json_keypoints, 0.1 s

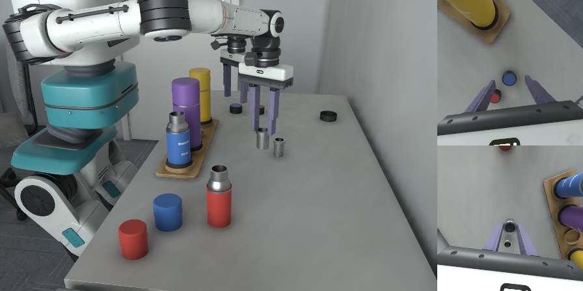R 519 -53 120, 1 0 -100, -88 48 -1, 38. L 396 377 60, 0 0 -100, -72 70 0, 84. Base. Camera 552 -970 501, -15 89 -43, 99 16 0
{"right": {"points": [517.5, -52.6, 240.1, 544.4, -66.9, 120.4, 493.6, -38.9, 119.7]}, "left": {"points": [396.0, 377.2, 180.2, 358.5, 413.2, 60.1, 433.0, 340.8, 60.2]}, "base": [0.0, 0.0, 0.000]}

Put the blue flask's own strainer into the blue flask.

{"right": {"points": [472.8, -60.0, 271.1, 481.7, -65.3, 151.1, 463.9, -55.5, 151.0]}, "left": {"points": [396.0, 377.1, 180.5, 358.6, 413.2, 60.5, 433.1, 340.8, 60.6]}, "base": [-0.1, 0.0, 0.000]}
